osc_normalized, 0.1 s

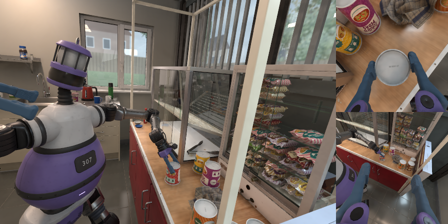R 392 -298 1338, 37 82 -44, 88 -46 -11, 100. L 525 293 892, 59 6 -81, 10 -99 0, 76. Camera 803 -479 1427, -40 88 -25, 90 43 8

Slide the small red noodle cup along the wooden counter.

[0.005, 0.045, -0.038, 0.000, 0.000, 0.000, -1.00, 0.016, -0.022, -0.005, 0.000, 0.000, 0.000, -0.28]
